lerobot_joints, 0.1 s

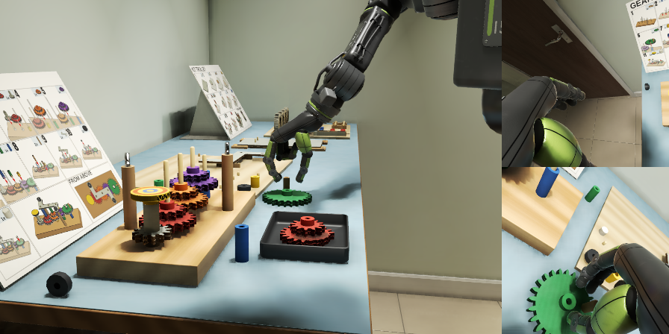R joints 68 114 -121 137 4 -48 103, 216 -460 873, 0 0 -100, 81 -59 0, 30, tips 15 24 124, 23 69 125, 6 70 126, -10 40 66, -21 39 60. L joints 107 6 -62 95 71 -116 80, 424 -45 1273, 0 0 -100, -100 0 0, 96, tips 15 12 123, 21 -106 124, 4 -106 125, -13 -107 122, -28 -104 102. Torso joints 472. Base. Camera 665 493 1108, -35 -91 -20, -93 36 0
{"right_j1.pos": 68.3, "right_j2.pos": 114.5, "right_j3.pos": -120.8, "right_j4.pos": 137.0, "right_j5.pos": 4.2, "right_j6.pos": -47.6, "right_j7.pos": 102.8, "right_grip.pos": 31, "right_thumb_x.pos": 15.3, "right_thumb_y.pos": 24.5, "right_thumb_z.pos": 124.4, "right_index_x.pos": 23.4, "right_index_y.pos": 68.8, "right_index_z.pos": 125.0, "right_middle_x.pos": 6.0, "right_middle_y.pos": 69.5, "right_middle_z.pos": 125.6, "right_ring_x.pos": -9.8, "right_ring_y.pos": 39.8, "right_ring_z.pos": 65.7, "right_little_x.pos": -20.9, "right_little_y.pos": 39.1, "right_little_z.pos": 59.5, "left_j1.pos": 107.2, "left_j2.pos": 5.5, "left_j3.pos": -62.4, "left_j4.pos": 95.0, "left_j5.pos": 70.6, "left_j6.pos": -115.8, "left_j7.pos": 80.2, "left_grip.pos": 100, "left_thumb_x.pos": 15.0, "left_thumb_y.pos": 12.0, "left_thumb_z.pos": 123.1, "left_index_x.pos": 21.1, "left_index_y.pos": -105.6, "left_index_z.pos": 124.2, "left_middle_x.pos": 4.0, "left_middle_y.pos": -106.2, "left_middle_z.pos": 125.3, "left_ring_x.pos": -12.6, "left_ring_y.pos": -106.9, "left_ring_z.pos": 121.5, "left_little_x.pos": -28.1, "left_little_y.pos": -104.4, "left_little_z.pos": 102.2, "t1.pos": 472.1, "forward.pos": 0.0, "left.pos": 0.0, "turn_left.pos": 0.0}

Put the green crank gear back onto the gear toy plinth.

{"right_j1.pos": 69.4, "right_j2.pos": 112.2, "right_j3.pos": -123.5, "right_j4.pos": 135.6, "right_j5.pos": 2.0, "right_j6.pos": -48.3, "right_j7.pos": 105.2, "right_grip.pos": 30, "right_thumb_x.pos": 15.5, "right_thumb_y.pos": 24.5, "right_thumb_z.pos": 124.7, "right_index_x.pos": 23.4, "right_index_y.pos": 68.7, "right_index_z.pos": 125.0, "right_middle_x.pos": 6.0, "right_middle_y.pos": 69.1, "right_middle_z.pos": 125.8, "right_ring_x.pos": -9.9, "right_ring_y.pos": 39.9, "right_ring_z.pos": 65.7, "right_little_x.pos": -20.9, "right_little_y.pos": 38.8, "right_little_z.pos": 59.3, "left_j1.pos": 107.2, "left_j2.pos": 5.5, "left_j3.pos": -62.4, "left_j4.pos": 94.9, "left_j5.pos": 70.6, "left_j6.pos": -115.8, "left_j7.pos": 80.1, "left_grip.pos": 100, "left_thumb_x.pos": 15.0, "left_thumb_y.pos": 12.0, "left_thumb_z.pos": 123.1, "left_index_x.pos": 21.1, "left_index_y.pos": -105.6, "left_index_z.pos": 124.2, "left_middle_x.pos": 4.0, "left_middle_y.pos": -106.2, "left_middle_z.pos": 125.3, "left_ring_x.pos": -12.6, "left_ring_y.pos": -106.9, "left_ring_z.pos": 121.5, "left_little_x.pos": -28.1, "left_little_y.pos": -104.4, "left_little_z.pos": 102.2, "t1.pos": 472.1, "forward.pos": 0.0, "left.pos": 0.0, "turn_left.pos": 0.0}
